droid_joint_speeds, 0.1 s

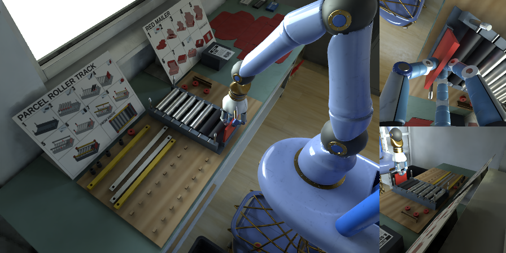R joints 3 17 -1 133 1 27 -5, 398 -26 116, 5 0 -100, 100 0 5, 1, tips 0 -16 145, 5 2 147, -5 2 147. Torso joints 520. Base. Camera 172 580 900, 34 -50 -79, -83 -56 0

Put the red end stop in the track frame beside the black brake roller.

[0.01, 0.18, 0.01, 0.02, 0.01, -0.20, -0.01, 0.76, 0.000, 0.000, 0.000, 0.000, 0.000, 0.000, 0.000, 0.000, 0.000, 0.000, 0.000, 0.000, 0.00]
